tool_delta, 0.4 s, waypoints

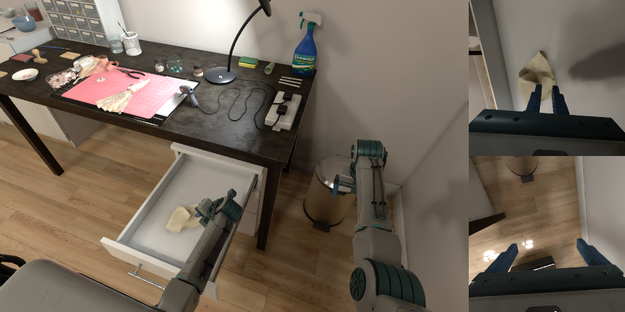R 394 702 474, 14 99 -7, 86 -16 -48, 110. L -124 835 485, -50 79 35, 65 61 -45, 18. Head 21 46. Camera 1371, 0 72 69, 100 0 0

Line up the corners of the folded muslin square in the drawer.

R500500500500500499500 L501497481474500500504 E502501
